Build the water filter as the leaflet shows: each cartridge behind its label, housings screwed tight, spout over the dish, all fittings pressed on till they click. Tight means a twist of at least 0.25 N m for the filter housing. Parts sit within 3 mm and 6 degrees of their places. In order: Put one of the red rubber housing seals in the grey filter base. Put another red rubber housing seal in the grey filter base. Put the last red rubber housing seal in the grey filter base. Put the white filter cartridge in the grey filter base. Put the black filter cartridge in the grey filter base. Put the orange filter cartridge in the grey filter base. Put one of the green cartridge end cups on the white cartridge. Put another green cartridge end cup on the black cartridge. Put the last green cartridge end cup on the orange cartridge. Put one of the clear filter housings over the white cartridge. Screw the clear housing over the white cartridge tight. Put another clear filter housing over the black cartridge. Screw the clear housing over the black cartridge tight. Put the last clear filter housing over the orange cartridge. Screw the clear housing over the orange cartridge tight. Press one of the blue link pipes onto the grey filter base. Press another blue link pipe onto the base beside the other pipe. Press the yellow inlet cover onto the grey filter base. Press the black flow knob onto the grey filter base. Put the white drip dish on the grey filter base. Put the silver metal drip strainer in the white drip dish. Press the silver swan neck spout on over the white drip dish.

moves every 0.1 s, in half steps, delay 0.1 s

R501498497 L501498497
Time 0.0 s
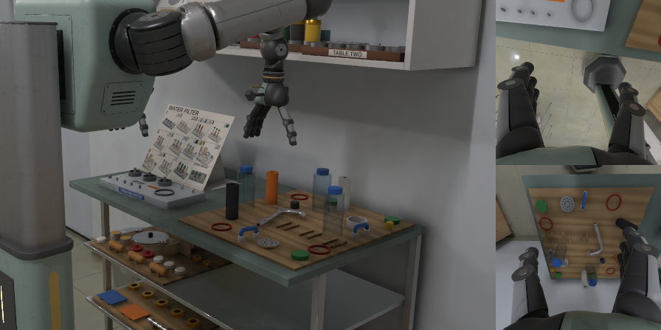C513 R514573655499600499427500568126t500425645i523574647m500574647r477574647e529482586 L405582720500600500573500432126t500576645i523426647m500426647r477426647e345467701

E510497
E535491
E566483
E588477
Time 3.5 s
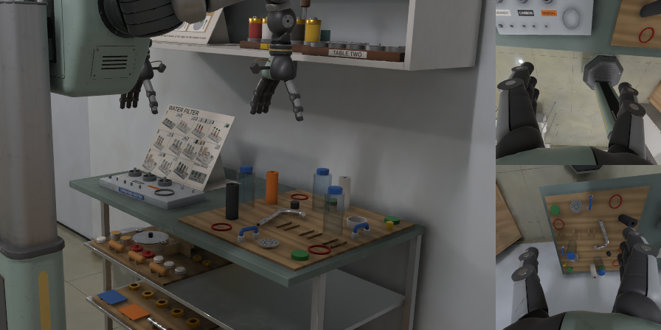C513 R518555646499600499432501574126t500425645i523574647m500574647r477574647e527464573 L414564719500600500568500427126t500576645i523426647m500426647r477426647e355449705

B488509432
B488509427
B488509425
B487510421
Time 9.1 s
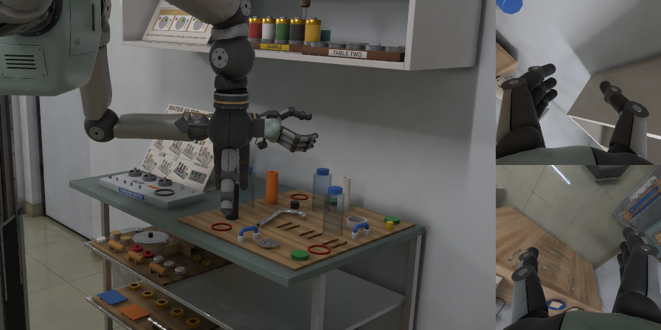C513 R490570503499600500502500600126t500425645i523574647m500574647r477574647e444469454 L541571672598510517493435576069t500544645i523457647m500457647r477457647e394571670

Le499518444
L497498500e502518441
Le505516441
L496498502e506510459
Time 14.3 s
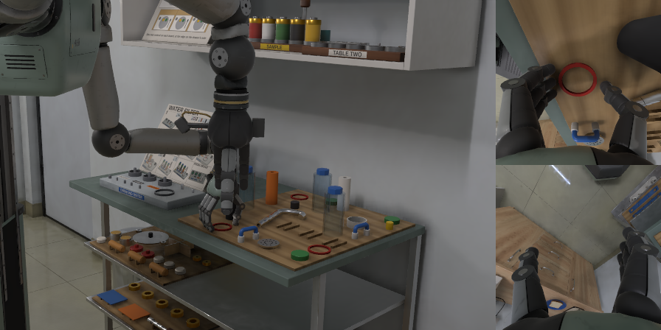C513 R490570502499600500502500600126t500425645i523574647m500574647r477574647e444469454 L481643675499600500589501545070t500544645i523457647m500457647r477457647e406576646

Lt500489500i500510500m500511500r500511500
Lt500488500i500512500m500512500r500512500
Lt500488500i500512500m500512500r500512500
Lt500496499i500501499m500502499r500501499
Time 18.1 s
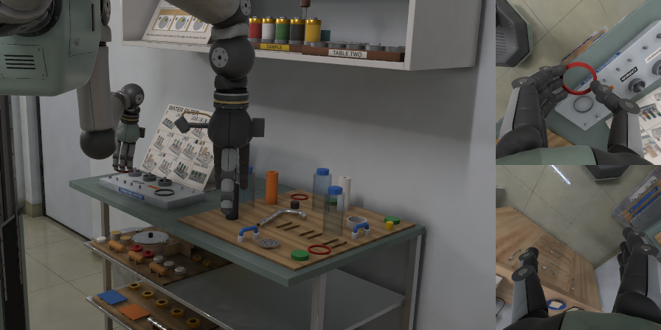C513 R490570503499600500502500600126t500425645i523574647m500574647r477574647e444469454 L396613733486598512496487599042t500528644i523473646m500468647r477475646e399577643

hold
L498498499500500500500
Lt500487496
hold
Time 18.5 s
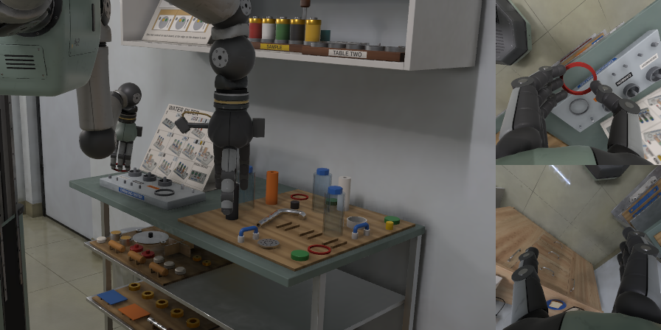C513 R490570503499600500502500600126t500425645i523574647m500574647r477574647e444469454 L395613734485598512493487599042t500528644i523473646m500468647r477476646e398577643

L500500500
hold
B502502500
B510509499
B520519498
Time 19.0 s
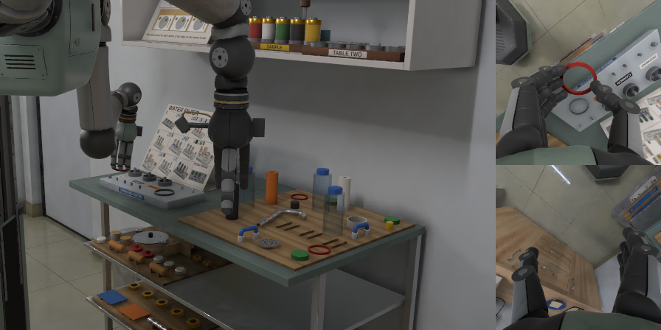C513 R490570503499600500502500600126t500425645i523574647m500574647r477574647e445469454 L395613734486598512493486599042t500528644i523472646m500468647r477475646e398577644

B530528497
B538535496
B543540495
B544542495
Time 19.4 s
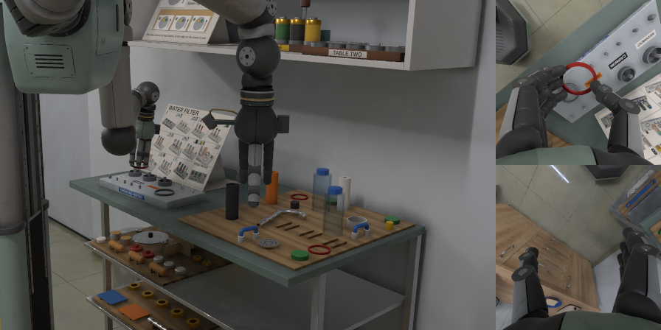C513 R504570515499600500503500600126t500425645i523574647m500574647r477574647e456469465 L411613747486598513494487599042t500528644i523472646m500468647r477475646e411577655

B542540496
L492498497 B537535496
B529528497
B522520498
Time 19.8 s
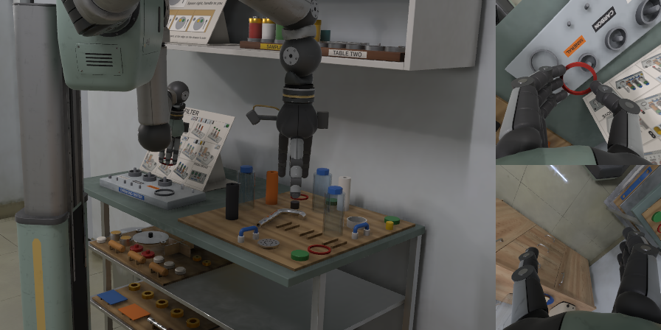C513 R520570529498600500504500600126t500425645i523574647m500574647r477574647e472469480 L430614762485598512495487599042t500528644i523472646m500468647r477475646e430577671

B512510499
hold
hold
hold
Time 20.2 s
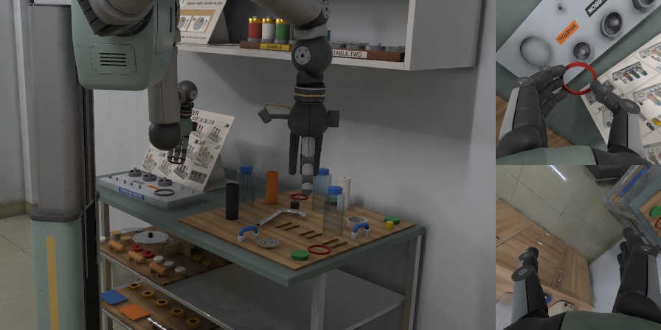C513 R525570533498600500504500600126t500425645i523574647m500574647r477574647e478469485 L436613766486598513496487599042t500528644i523472646m500468647r477475646e437577676

hold
hold
hold
hold
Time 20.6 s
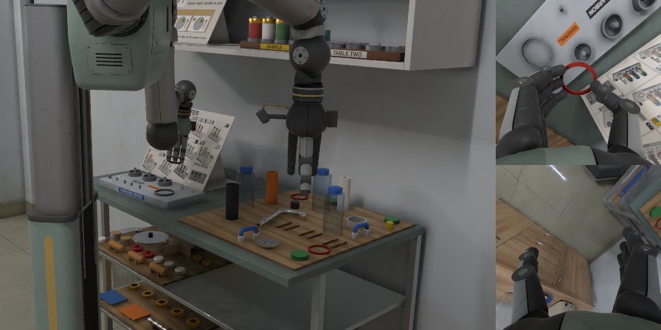C513 R525570532499600500504500600126t500425645i523574647m500574647r477574647e478469485 L436613766486598513496487599042t500528644i523472646m500468647r477475646e437577676

hold
L492498501
L474496513498492499500
L452496530495482497500
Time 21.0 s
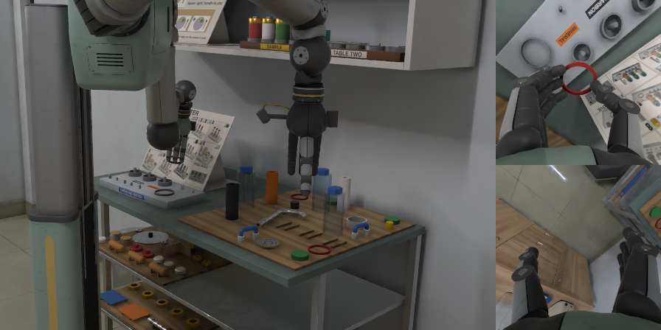C513 R525570532499600500504500600126t500425645i523574647m500574647r477574647e478469485 L435613767486598512495487599042t500528644i523472646m500468647r477475646e437577676

L431500549493472495500
L415508564490464493500
L405514577487460491500
L405518582488462486500t500484495i500508498m500513497r500505498
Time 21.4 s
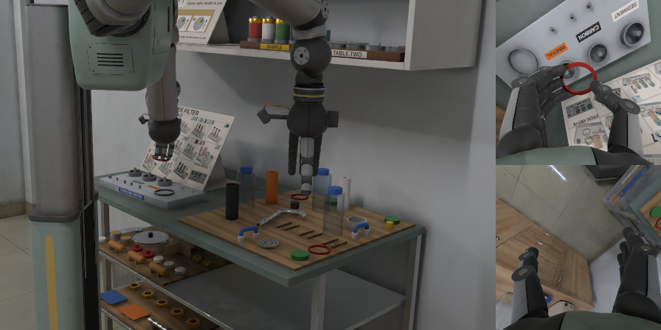C513 R525570532499600500504500600126t500425645i523574647m500574647r477574647e478469485 L420614778489599503472494596042t500528644i523472646m500468647r477476646e435575689

L408520581490464483500t500482494i500509498m500514497r500507498
L417522576494466484500t500480493i500510498m500515497r500508498
L429524565503472490500r500504499
L440526553508478496500
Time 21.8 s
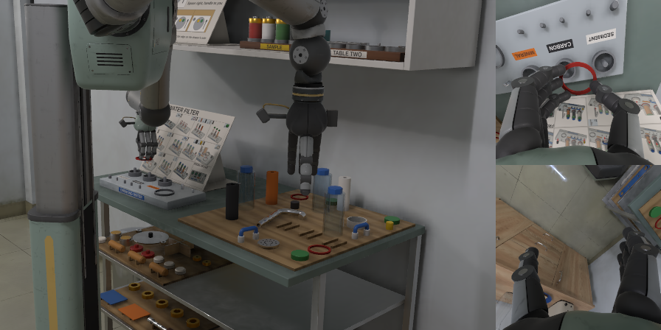C513 R525569533499600500504500600126t500425645i523574647m500574647r477574647e478469485 L401619795501600494447506585042t500527644i523472646m500467647r477482644e425566712

L457528536507484500500t500483494i500510497m500515496r500499500
L469526522506490502500
L483516510506494502500t500485495i500509498m500514497r500498501
Lt500488496i500507498m500513497r500497501
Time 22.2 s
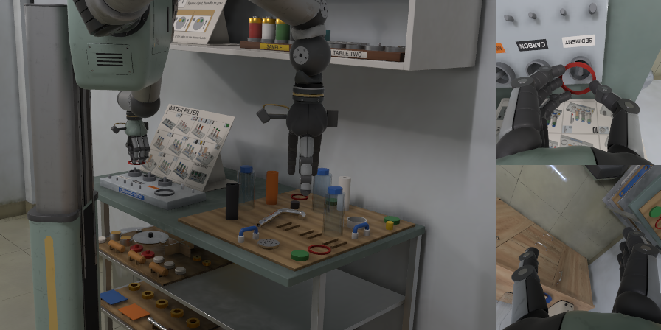C513 R525570533499600500504500600126t500425645i523574647m500574647r477574647e478469485 L394625802503600497439504579042t500527644i523472646m500467647r477482644e416560719

L498500499502500501500t500490497i500506499m500512498r500497501
Lt500491498m500511498r500497501
hold
hold
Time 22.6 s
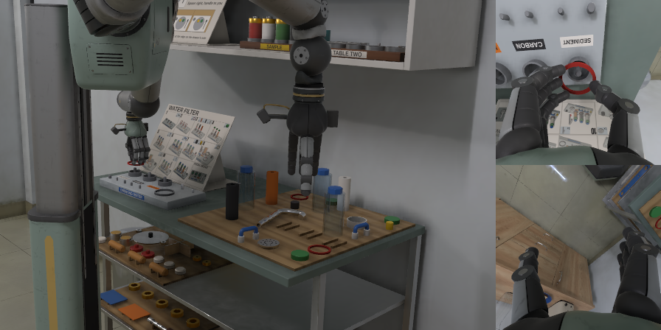C513 R525570533499600500504500600126t500425645i523574647m500574647r477574647e478469485 L393626803502600499438502579042t500527644i523472646m500467647r477479645e415560718

hold
hold
L497498498501500498500i500505499
L495502497502500494500
L493506495504500491500t500491497r500499500
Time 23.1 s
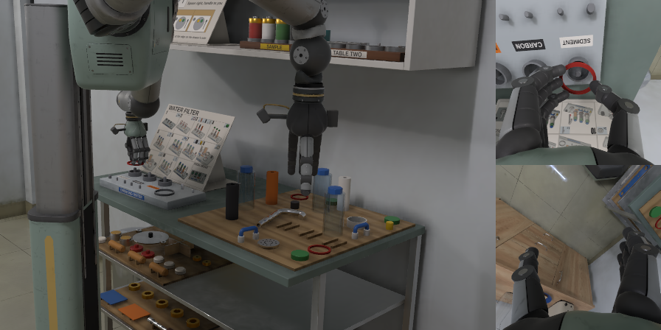C513 R525570533499600500504500600126t500425645i523574647m500574647r477574647e478469485 L393626803503600499438502579042t500527644i523472646m500467647r477478645e416561718

L494506498m500510498
L496508499
L497508500
L498510499
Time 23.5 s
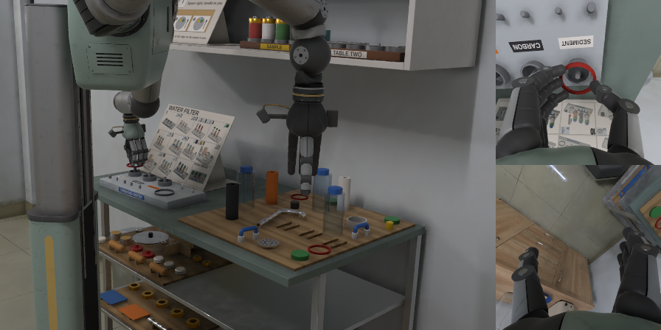C513 R525570533499600500504500600126t500425645i523574647m500574647r477574647e478469485 L392628803506600501439503579042t500527644i523473646m500467647r477478645e416561718

L498510499
L497510498
L498510499
L500510497
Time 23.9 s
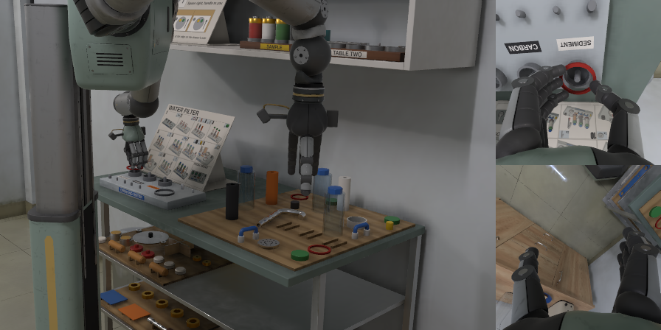C513 R525570533499600500504500600126t500425645i523574647m500574647r477574647e478469485 L392630803506600501439503579042t500527644i523472646m500467647r477478645e415560718

L498508499
L498508499
L498508499
L498510499
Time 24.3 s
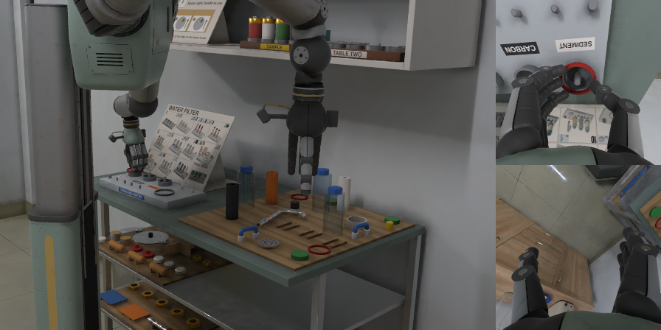C513 R525570533499600500504500600126t500425645i523574647m500574647r477574647e478469485 L392632803506600501439503579042t500527644i523472647m500468647r477478645e414560718

L498510499
L498508499501500498500
L498510499
L498510499
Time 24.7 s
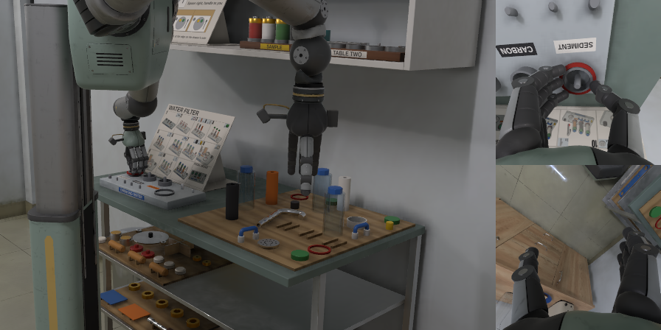C513 R525570533499600500504500600126t500425645i523574647m500574647r477574647e478469485 L392635803507600501439503579042t500527644i523472647m500468647r477478645e414560719

L498498499t500489497i500506499m500511498r500501500
Lt500486496i500508498m500513497r500503499
hold
hold
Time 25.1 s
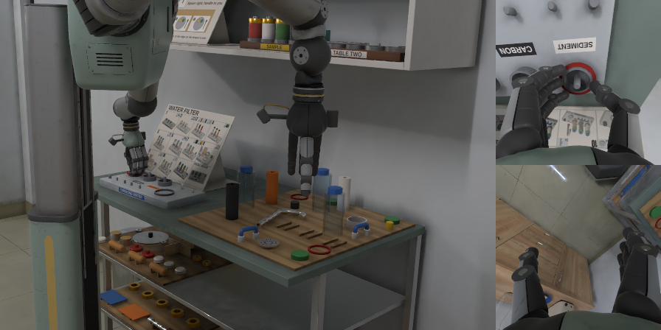C513 R525570533499600500504500600126t500425645i523574647m500574647r477574647e478469485 L392635803507600501439503579042t500527644i523472647m500467647r477479645e413560719

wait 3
Lt500489497i500506499m500511498r500498501
Lt500499500i500499500m500504499r500492502
Lt500509501i500493500m500498499r500485502
Lt500512501i500491500m500496499r500485501
L498500499t500513501m500495500
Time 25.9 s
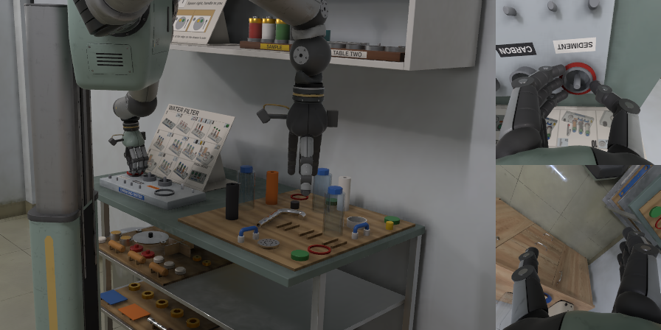C513 R525570533499600500504500600126t500425645i523574647m500574647r477574647e478469485 L392635803507600501439503579043t500528644i523471647m500468647r477474646e413560719

Lt500508500
Lt500503500
hold
hold
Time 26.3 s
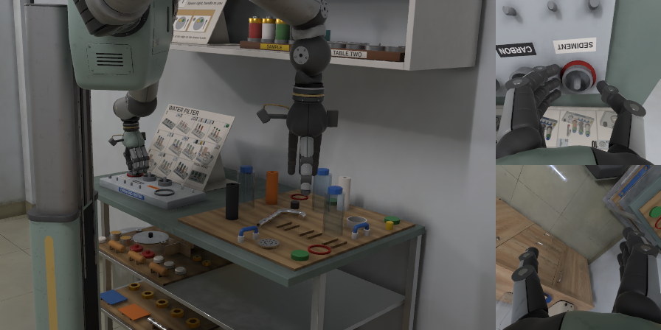C513 R525570533499600500504500600126t500425645i523574647m500574647r477574647e478469485 L392635803507600501439503579058t500539645i523464647m500463647r477463646e413560719

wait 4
L497498498
hold
hold
L498496499i500499500r500499500
L501482498t500503500i500496500m500496500r500496500
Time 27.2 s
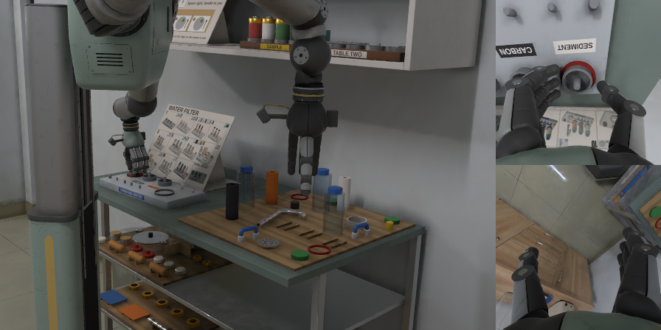C513 R525570533499600500504500600126t500425645i523574647m500574647r477574647e478469485 L392635803507600501439503579058t500539645i523464647m500463647r477463646e413560719

L508466496498500499500t500506500i500494500m500494500r500494500
L526454487497498493500
L550448479495496489500t500504500i500496500
L576452466494494488500
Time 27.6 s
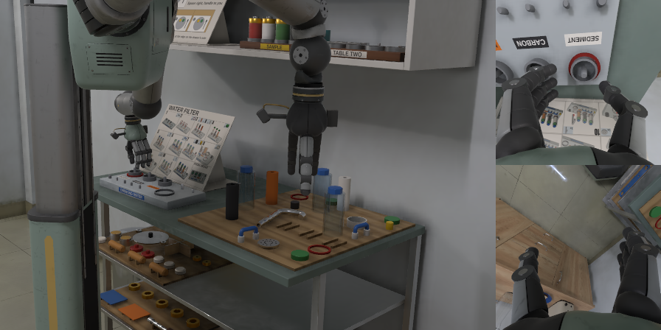C513 R525570533499600500504500600126t500425645i523574647m500574647r477574647e478469485 L396627801510600500438506578068t500544645i523458647m500458647r477458646e417561718

L599458455493490490500
L612468450492486497500
L619474450492482501500
L620482448495480504500
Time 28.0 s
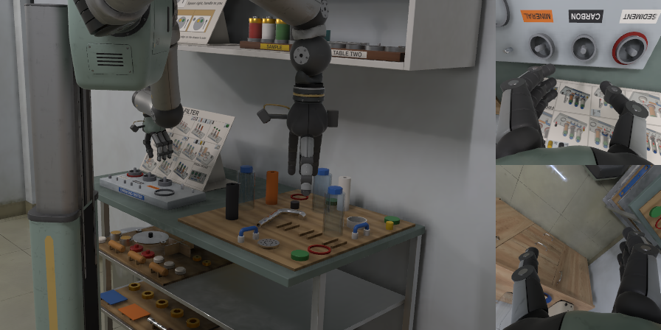C513 R525570533499600500504500600126t500425645i523574647m500574647r477574647e478469485 L418619792514599497432512572069t500544645i523457647m500457647r477458646e435567711

L622486447498480506500
L623488448500480507500
L622490450500478507500
L622494450502478504500
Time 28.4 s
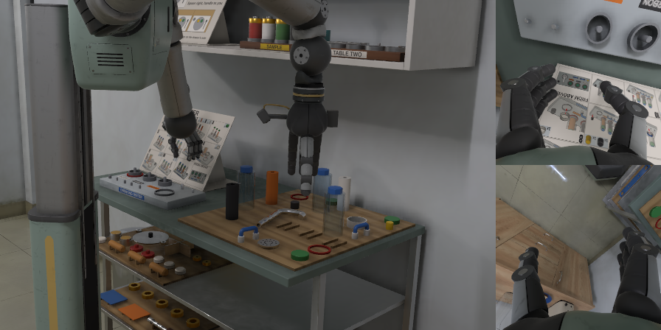C513 R525570533499600500504500600126t500425645i523574647m500574647r477574647e478469485 L445616781509600498421508560069t500544645i523457647m500457647r477458646e447572696

L623496452505478503500
L623500458505478503500
L623504462505476503500
L625510466503476502500
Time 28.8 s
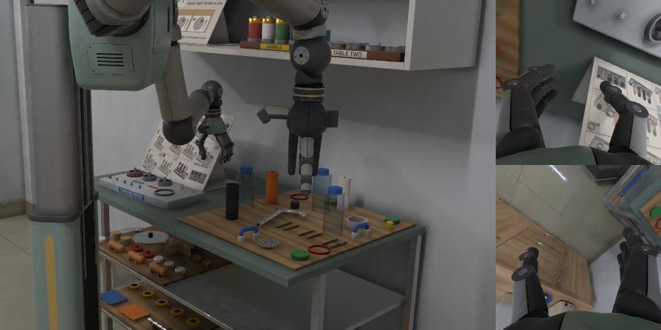C513 R525570532499600500504500600126t500425645i523574647m500574647r477574647e478469485 L472615771504600503411502546069t500544645i523457647m500457647r477458646e447574685

L626516472503476502500
L627520477502478504500
L624526481501478506500
L626530485499478504500
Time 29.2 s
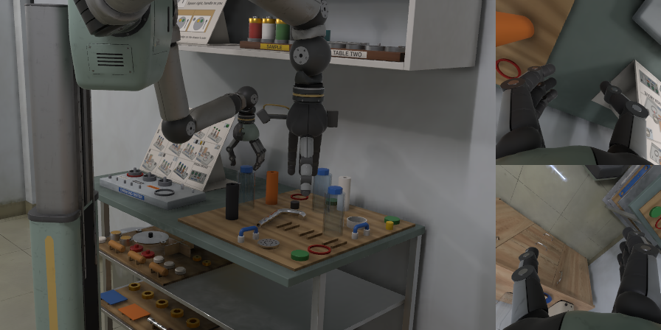C513 R525570532499600500504500600126t500425645i523574647m500574647r477574647e478469485 L500619764499600505404497529069t500544645i523457647m500457647r477458646e446574688

L623532487497480500500
L621536488497480498500
L616538489495482497500
L600540490495486494500
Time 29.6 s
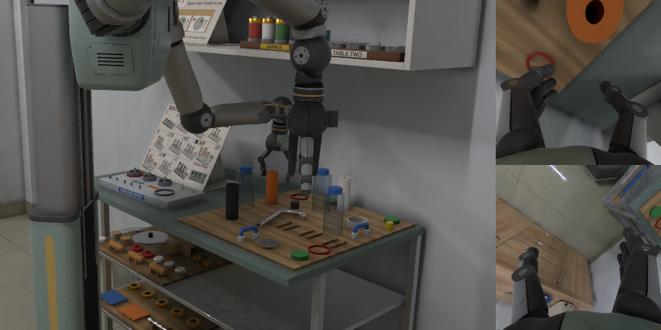C513 R525570533499600500504500600126t500425645i523574647m500574647r477574647e478469485 L527627761496600503401496514069t500544645i523457647m500457647r477458646e458568699

L580540491496488492500
L555538492496492492500
L535530496497494493500
L515516496
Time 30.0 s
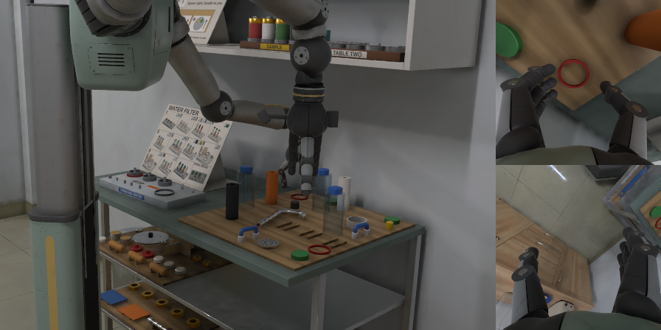C513 R525570533499600500504500600126t500425645i523574647m500574647r477574647e478469485 L543636759499600499400499506069t500544645i523457647m500457647r477458646e473560704

L503504500
hold
hold
L498498499501500498500
